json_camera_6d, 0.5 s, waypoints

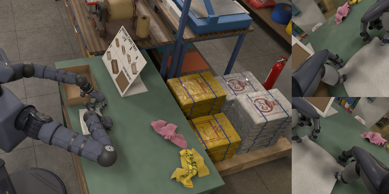R -252 180 1763, -22 59 78, 84 -29 45, 24, tips 16 25 124, 24 65 125, 6 63 125, -10 40 66, -22 39 59. L -297 73 1861, -12 80 59, -99 -4 -14, 23, tips 16 -25 125, 24 -62 126, 6 -65 125, -10 -40 65, -21 -39 60. Base. Camera 2270, 11 -69 -72
{"right": {"position": [-0.252, 0.180, 1.763], "rotation": [-0.489, -0.754, 0.437, 0.845, -0.286, 0.453], "gripper": 0.024, "thumb": [0.016, 0.025, 0.124], "index": [0.024, 0.065, 0.125], "middle": [0.006, 0.063, 0.125], "ring": [-0.010, 0.040, 0.066], "little": [-0.022, 0.039, 0.059]}, "left": {"position": [-0.297, 0.073, 1.861], "rotation": [0.089, 0.601, -0.795, -0.989, -0.040, -0.141], "gripper": 0.023, "thumb": [0.016, -0.025, 0.125], "index": [0.024, -0.062, 0.126], "middle": [0.006, -0.065, 0.125], "ring": [-0.010, -0.040, 0.065], "little": [-0.021, -0.039, 0.060]}, "base": [0.000, 0.000, 0.000]}

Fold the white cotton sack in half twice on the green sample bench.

{"right": {"position": [-0.251, 0.183, 1.765], "rotation": [-0.488, -0.754, 0.439, 0.845, -0.284, 0.452], "gripper": 0.002, "thumb": [0.015, 0.027, 0.124], "index": [0.024, 0.056, 0.125], "middle": [0.006, 0.055, 0.125], "ring": [-0.010, 0.040, 0.065], "little": [-0.021, 0.039, 0.059]}, "left": {"position": [-0.297, 0.075, 1.864], "rotation": [0.089, 0.600, -0.795, -0.989, -0.041, -0.142], "gripper": 0.004, "thumb": [0.015, -0.035, 0.125], "index": [0.023, -0.050, 0.126], "middle": [0.006, -0.055, 0.126], "ring": [-0.010, -0.040, 0.065], "little": [-0.021, -0.039, 0.059]}, "base": [0.000, 0.000, 0.000]}
